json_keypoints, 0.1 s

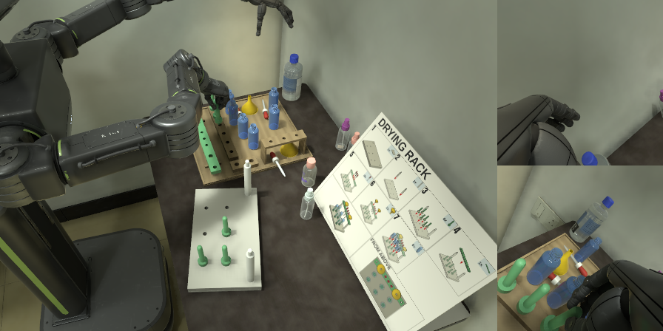R 510 168 104, 0 0 -100, 98 18 0, 4, tips 12 29 104, 20 48 105, 5 45 105, -8 35 48, -18 35 43. L 712 260 281, 14 -28 -95, -98 8 -17, 81, tips 13 10 103, 18 -89 104, 3 -90 105, -11 -90 102, -24 -88 86. Base. Camera 383 -762 875, 15 65 -75, 97 -24 -1
{"right": {"points": [510.8, 168.2, 223.9, 498.3, 166.0, 104.0, 522.3, 170.3, 103.9], "thumb": [12.4, 29.5, 103.9], "index": [20.4, 48.0, 105.0], "middle": [4.8, 45.0, 105.0], "ring": [-8.1, 35.0, 47.5], "little": [-18.2, 35.0, 43.3]}, "left": {"points": [695.8, 293.2, 394.8, 663.0, 263.9, 272.3, 761.9, 256.0, 289.1], "thumb": [12.6, 10.3, 103.3], "index": [17.7, -89.1, 104.2], "middle": [3.3, -89.6, 105.2], "ring": [-10.5, -90.1, 102.1], "little": [-23.7, -87.9, 85.7]}, "base": [0.0, 0.0, 0.000]}

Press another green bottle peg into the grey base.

{"right": {"points": [504.9, 157.6, 243.1, 494.5, 155.7, 123.2, 514.1, 159.3, 123.0], "thumb": [13.0, 36.9, 101.7], "index": [19.3, 43.3, 103.3], "middle": [4.7, 42.7, 103.9], "ring": [-8.2, 35.2, 47.2], "little": [-18.0, 35.2, 43.3]}, "left": {"points": [695.8, 293.0, 394.9, 663.0, 263.8, 272.4, 761.9, 255.9, 289.1]}, "base": [0.0, -0.1, 0.000]}
